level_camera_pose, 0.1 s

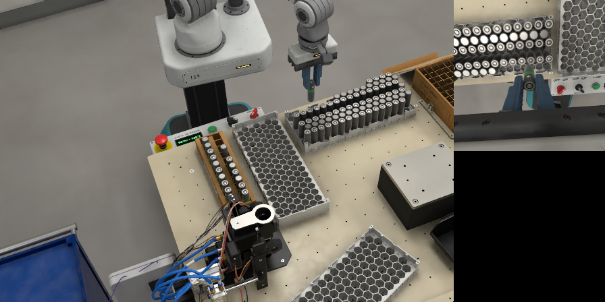R 125 978 1052, 0 100 0, -94 0 -34, 17. Camera 1144, -7 76 65, 100 9 0
R531744513500600500406500466017

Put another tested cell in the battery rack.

R542744519500600500406500466011
